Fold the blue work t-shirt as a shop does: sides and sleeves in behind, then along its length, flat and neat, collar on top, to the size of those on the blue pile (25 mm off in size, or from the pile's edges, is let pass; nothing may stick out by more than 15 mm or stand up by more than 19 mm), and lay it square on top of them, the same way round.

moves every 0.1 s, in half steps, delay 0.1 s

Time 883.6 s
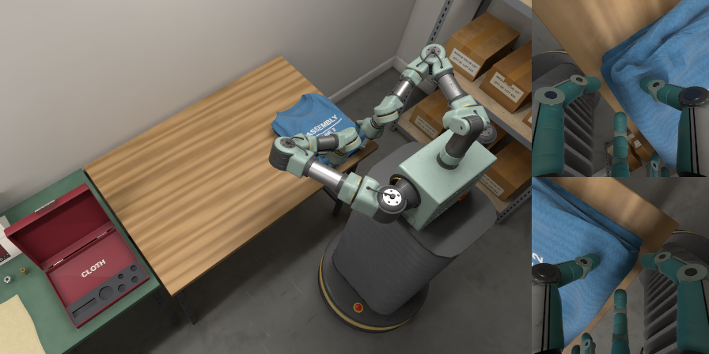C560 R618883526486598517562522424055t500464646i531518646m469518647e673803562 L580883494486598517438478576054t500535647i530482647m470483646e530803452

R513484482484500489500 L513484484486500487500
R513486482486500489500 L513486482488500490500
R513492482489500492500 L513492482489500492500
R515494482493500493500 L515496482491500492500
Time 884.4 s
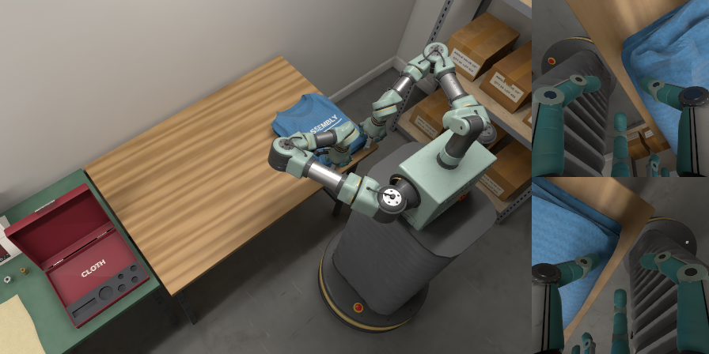C560 R623880520497600504563505422055t500464646i531518646m469518647e675802563 L584880489497600504437495577054t500535647i531482647m469482646e529803451

R508482489494500497500 L510482489496500497500
R508474491496500497500 L508474491496500497500
R506466491496500497500 L505466493496500497500
R505468493498500498500 L505468493496500497500
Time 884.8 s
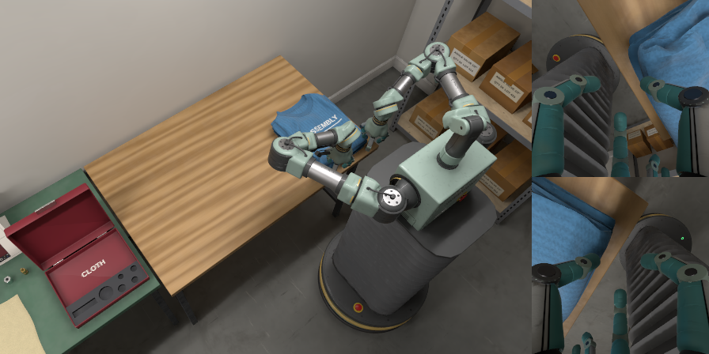C560 R624878519499600501563502422055t500464646i531518646m469518647e675801563 L585878487499600502437498577054t500535647i531482647m469482646e529802450

R505478497498500498500 L503478494
hold
hold
R500498498
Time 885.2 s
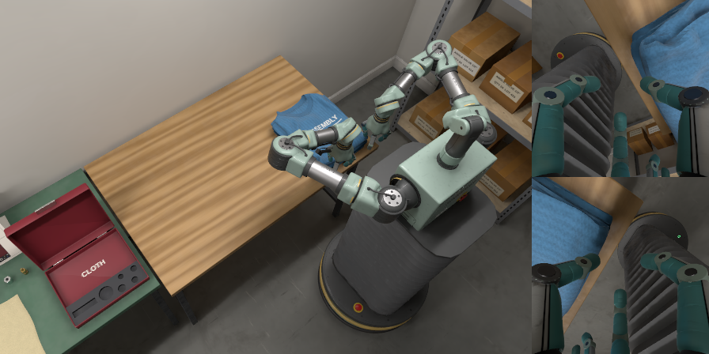C560 R625874518500600500563500422055t500464646i531518646m469518647e676799563 L586875486500600500437500577054t500535647i531482647m469482646e529799450

hold
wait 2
R500492500t500491500i508504500m492504500 L500492500t500509500i507496500m493496501
R497484504500502500500t500483500i515508500m485509500 L497484504500498500500t500517500i514492500m485492501
R492472509500506500500t500476500i521512500m479512500 L492472509500494500500t500523500i520488500m479488500
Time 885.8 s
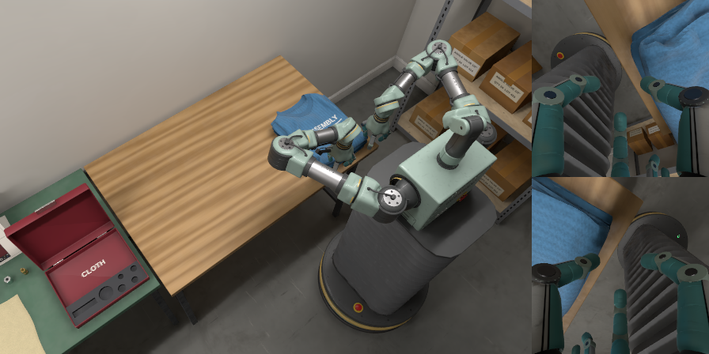C560 R625874518500600500563500422058t500462646i532519646m468518647e676799563 L586874486500600500437500577058t500537647i532482647m468482646e529799450

R489460516500508500500t500476500i522513500m478513500 L487460514500492500500t500524500i522487500m478487500
R484446524500512500500i515509500 L478446521500488500500
R479434531500514500500 L471434528500486500500
R471428538500518500500 L466428533500482500500m497498499
